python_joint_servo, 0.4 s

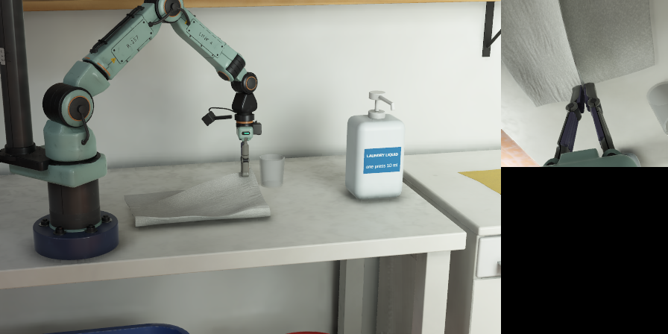R joints 14 48 -6 91 0 44 33, 402 -147 941, -7 -5 -100, 77 63 -9, 2. Camera -1140 -1156 1510, 80 52 -29, 54 -84 0
arm.servo_j([0.248, 0.836, -0.102, 1.581, -0.005, 0.773, 0.570])
arm.gripper.move(0.002)

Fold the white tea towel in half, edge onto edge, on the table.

arm.servo_j([0.153, 1.018, -0.034, 1.301, 0.069, 0.891, 0.713])
arm.gripper.move(0.000)
